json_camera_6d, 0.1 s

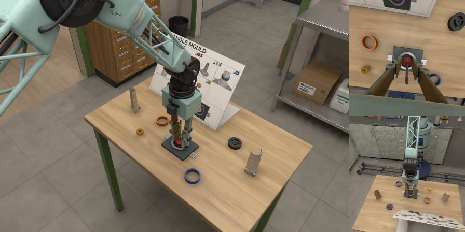R 24 88 1127, -1 72 69, 73 48 -49, 36. Camera 897, 0 -72 -69
{"arm": {"position": [0.024, 0.088, 1.127], "rotation": [0.686, -0.501, 0.528, 0.727, 0.479, -0.492], "gripper": 0.036}}

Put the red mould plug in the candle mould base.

{"arm": {"position": [0.024, 0.089, 1.130], "rotation": [0.686, -0.502, 0.527, 0.727, 0.479, -0.491], "gripper": 0.030}}
